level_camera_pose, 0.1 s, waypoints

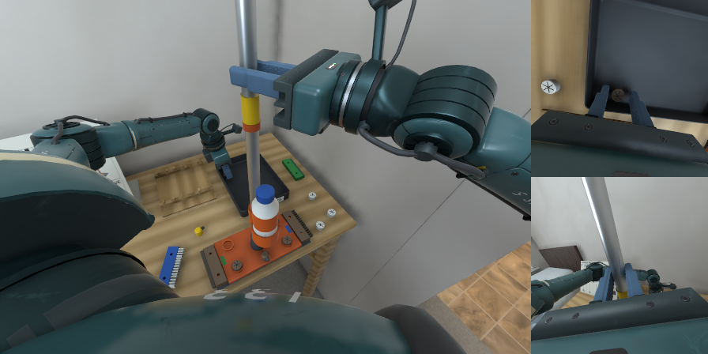R -22 107 287, -83 4 56, 56 0 83, 21. L -134 536 551, 16 98 8, 41 1 -91, 37. Base. Head 32 46. Camera 566, 0 72 70, 100 0 0
R494527322417504556556500583021 L467634388516598508541501409037 B500500500 E500500

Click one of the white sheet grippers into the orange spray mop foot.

R494527322417504556556500583000 L467633388 E499500
